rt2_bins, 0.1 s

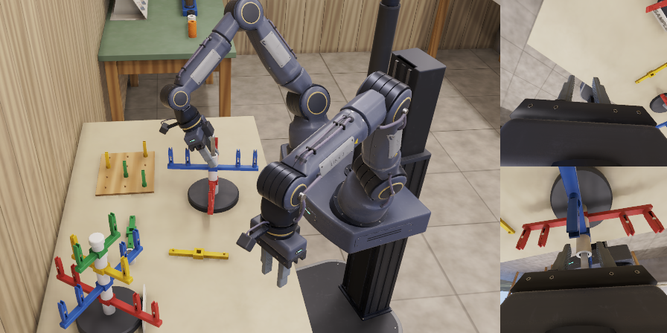R 394 -148 150, -42 21 -88, -45 -89 0, 48. L 468 438 271, 0 0 -100, 31 -95 0, 34. Base. Camera 818 1098 1071, -32 -74 -59, -92 38 3

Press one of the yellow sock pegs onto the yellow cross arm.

0 131 126 135 128 128 128 159 128 128 128 128 128 128 176 128 128 128
